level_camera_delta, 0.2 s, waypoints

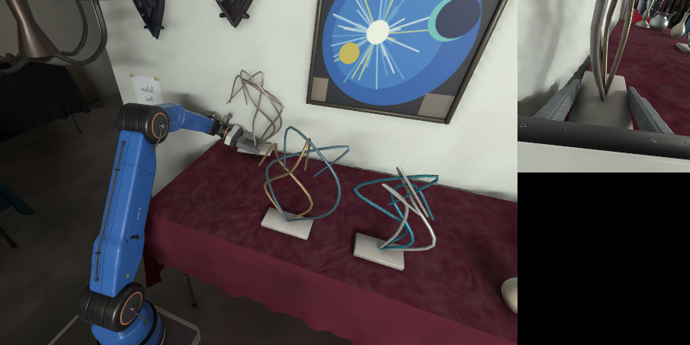R 9 640 1116, 92 32 -24, -25 0 -97, 90. Camera 684, 0 58 81, 100 -1 0

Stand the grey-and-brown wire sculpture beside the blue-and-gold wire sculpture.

R489493479500502500490
